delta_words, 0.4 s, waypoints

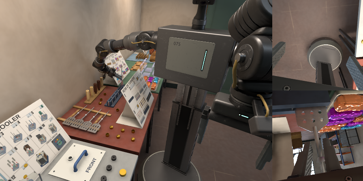R -124 617 1395, 83 55 5, -6 0 100, 20. L 215 281 260, 0 100 0, -83 0 56, 110. Camera 747, 2 47 88, 100 -3 0

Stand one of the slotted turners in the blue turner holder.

R left 39 up 25 near 43 tipnear 9 ccw 2 tipleft 8 L right 0 tipaway 0
